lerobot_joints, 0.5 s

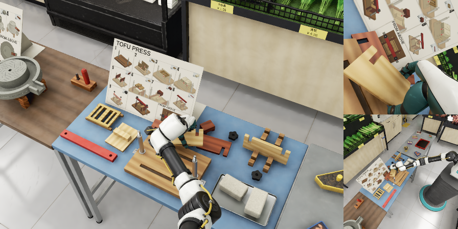R joints 22 48 64 12 -67 32, 425 -698 76, -20 -16 -97, 64 -77 0, 72, tips 15 4 125, 23 91 126, 6 91 125, -10 43 56, -22 41 51. Torso joints 357. Base. Camera -168 -71 1228, 47 -44 -76, -72 -69 -4
{"j1.pos": 22.0, "j2.pos": 47.5, "j3.pos": 63.7, "j4.pos": 11.9, "j5.pos": -67.4, "j6.pos": 32.0, "grip.pos": 75, "thumb_x.pos": 15.3, "thumb_y.pos": 3.9, "thumb_z.pos": 124.6, "index_x.pos": 23.4, "index_y.pos": 91.1, "index_z.pos": 125.9, "middle_x.pos": 6.4, "middle_y.pos": 90.9, "middle_z.pos": 125.1, "ring_x.pos": -9.8, "ring_y.pos": 43.3, "ring_z.pos": 55.8, "little_x.pos": -21.7, "little_y.pos": 41.3, "little_z.pos": 51.2, "t1.pos": 357.0, "forward.pos": 0.0, "left.pos": 0.0, "turn_left.pos": 0.0}

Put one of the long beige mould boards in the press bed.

{"j1.pos": 5.8, "j2.pos": 60.6, "j3.pos": 76.4, "j4.pos": 40.9, "j5.pos": -52.0, "j6.pos": 8.0, "grip.pos": 60, "thumb_x.pos": 16.8, "thumb_y.pos": 35.0, "thumb_z.pos": 121.8, "index_x.pos": 22.5, "index_y.pos": 76.3, "index_z.pos": 125.9, "middle_x.pos": 5.5, "middle_y.pos": 73.2, "middle_z.pos": 122.3, "ring_x.pos": -10.0, "ring_y.pos": 42.7, "ring_z.pos": 55.9, "little_x.pos": -20.9, "little_y.pos": 40.5, "little_z.pos": 52.0, "t1.pos": 357.0, "forward.pos": 0.0, "left.pos": 0.0, "turn_left.pos": 0.0}
